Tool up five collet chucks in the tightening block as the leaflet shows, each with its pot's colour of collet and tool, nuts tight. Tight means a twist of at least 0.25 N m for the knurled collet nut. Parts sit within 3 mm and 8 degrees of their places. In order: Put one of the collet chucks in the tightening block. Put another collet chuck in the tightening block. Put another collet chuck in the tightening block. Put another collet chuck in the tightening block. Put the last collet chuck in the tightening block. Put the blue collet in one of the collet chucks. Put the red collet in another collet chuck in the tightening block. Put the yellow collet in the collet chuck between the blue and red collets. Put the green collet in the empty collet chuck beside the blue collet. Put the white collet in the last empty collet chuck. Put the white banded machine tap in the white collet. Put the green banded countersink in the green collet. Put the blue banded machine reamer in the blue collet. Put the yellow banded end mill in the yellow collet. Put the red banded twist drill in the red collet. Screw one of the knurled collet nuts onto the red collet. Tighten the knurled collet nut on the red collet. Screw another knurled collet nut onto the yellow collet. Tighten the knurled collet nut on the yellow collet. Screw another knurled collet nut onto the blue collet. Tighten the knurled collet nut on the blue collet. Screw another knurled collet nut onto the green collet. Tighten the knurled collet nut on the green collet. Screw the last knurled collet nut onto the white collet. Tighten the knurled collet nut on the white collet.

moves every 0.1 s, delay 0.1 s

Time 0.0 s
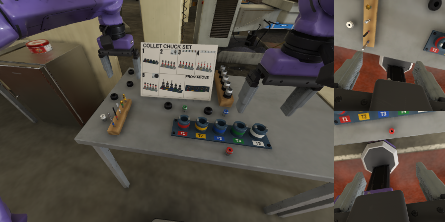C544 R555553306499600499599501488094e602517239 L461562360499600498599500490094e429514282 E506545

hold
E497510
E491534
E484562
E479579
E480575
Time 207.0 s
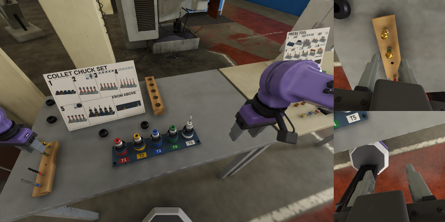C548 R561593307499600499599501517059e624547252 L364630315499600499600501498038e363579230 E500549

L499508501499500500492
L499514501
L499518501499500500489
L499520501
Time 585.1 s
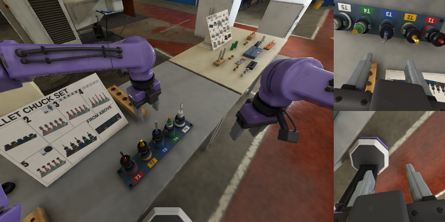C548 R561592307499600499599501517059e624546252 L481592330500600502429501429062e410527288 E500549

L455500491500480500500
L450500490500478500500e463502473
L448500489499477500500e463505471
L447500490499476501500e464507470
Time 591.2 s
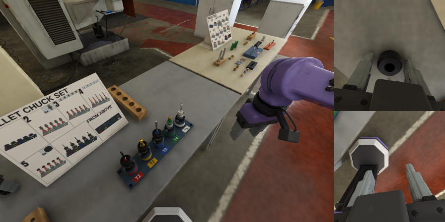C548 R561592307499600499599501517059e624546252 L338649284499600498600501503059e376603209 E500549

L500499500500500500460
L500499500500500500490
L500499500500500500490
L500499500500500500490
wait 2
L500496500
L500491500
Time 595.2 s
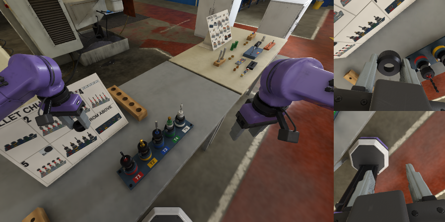C548 R561592307500600500599501517059e624546252 L423598323499600497600501503043e369570266 E500549

L557503535e535502555
L558505533e538504552
L559505534
L559506534
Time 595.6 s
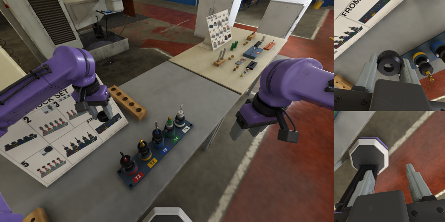C548 R561592307500600499599501517059e624546252 L441599334499600497600501503043e379570284 E500549

L559506534
L559506533e551502539
L559505531e553503535
L559506527e554504531
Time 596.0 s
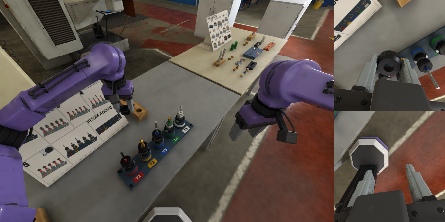C548 R561593307499600499599501517059e624547252 L459601344499600497600501503043e394570297 E500549

L559507520e552503526
L559508511e549503521
L557509502e544503516
L553510494e538503512
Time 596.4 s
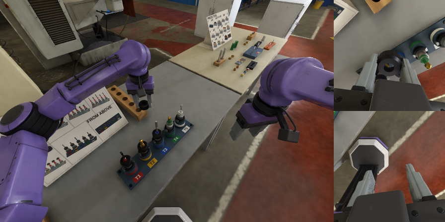C548 R561592307500600499599501517059e624546252 L475602350499600497600501503043e410570305 E500549

L547509491e533502509
L542508489e529502507
L536507489
L531506489
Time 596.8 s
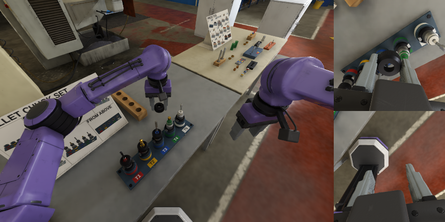C548 R561592307499600499599501517059e624546252 L493605348499600497600501503043e421571309 E500549

L524507491
L518508494
L510508496
L505508498
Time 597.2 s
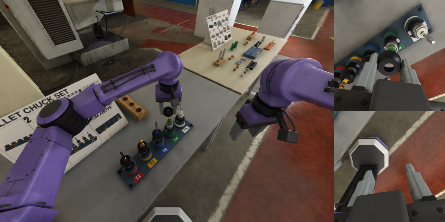C548 R561593307499600499599501517059e624546252 L501608345499600498600501503043e427572310 E500549

hold
hold
hold
L500500500
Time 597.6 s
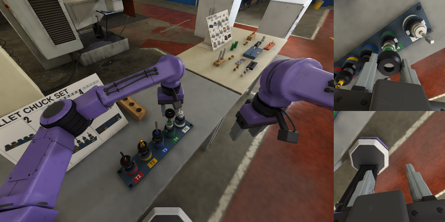C548 R561593307499600499599501517059e624546252 L503610345499600498600501503043e428573310 E500549

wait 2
L500501499
L499502499
L499504498e499506500
L499505498
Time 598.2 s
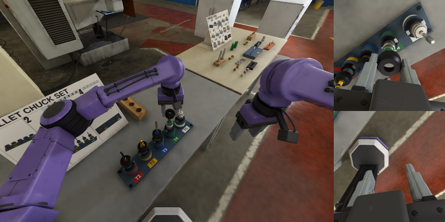C548 R561593307499600499599501517059e624546252 L502611345499600498600501503043e428573310 E500549

L499505498
L499505498
L500505498
L500506498
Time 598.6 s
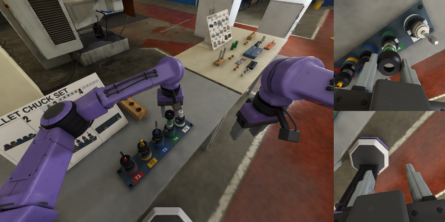C548 R561592307499600499599501517059e624546252 L502612344500600498600501503043e427574310 E500549

L500506499
L500506499
L501505500
L501506499
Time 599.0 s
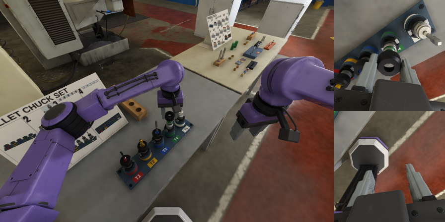C548 R561592307499600499599501517059e624546252 L502614344499600498600501503043e427575310 E500549

L500506499
L500506499
L499505500
L499505500
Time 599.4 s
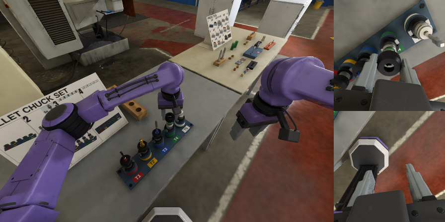C548 R561592307499600499599501517059e624546252 L502615344499600498600501503043e427576310 E500549

L500504500
hold
L500501500
hold
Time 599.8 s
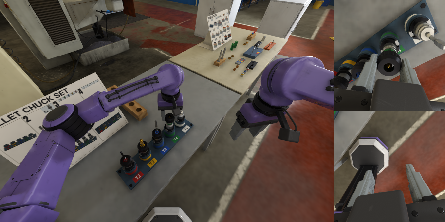C548 R561592307499600499599501517059e624546252 L502617344499600498600501503043e427577310 E500549

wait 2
L499501500501500500500
L499502500e499506499
L499503500
L499504500
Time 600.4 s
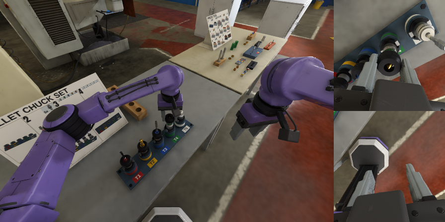C548 R561592307499600499599501517059e624546252 L502618344499600498600501503043e427578309 E500549

L500504500
L500504500
L500504500
L500504499
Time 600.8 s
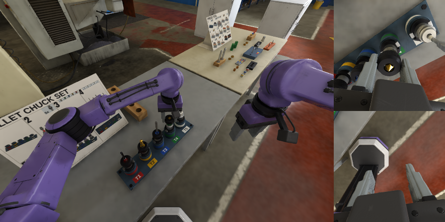C548 R561593307499600499599501517059e624547252 L502620344499600499600501503043e427580309 E500549

L500505499
L500505499
L500504500
L500504500
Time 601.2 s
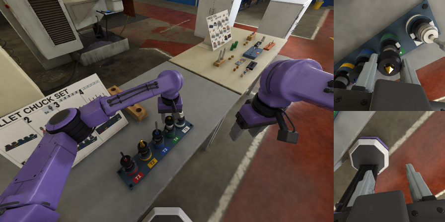C548 R561593307499600499599501517059e624547252 L502622344499600498600501503043e427581309 E500549

L500503501
L500504500
L500503500
L500504500
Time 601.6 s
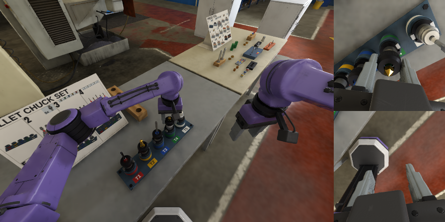C548 R561593307499600499599501517059e624547252 L502623344499600499600501503043e427582309 E500549

L500503500
L500503500
L500503499
L500503499
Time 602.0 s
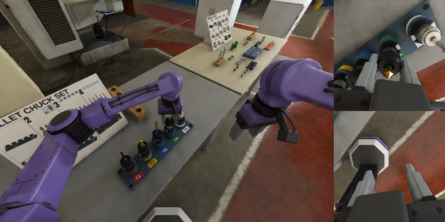C548 R561593307499600499599501517059e624547252 L502624344499600498600501503043e427582309 E500549

hold
L500502500
hold
L500502500
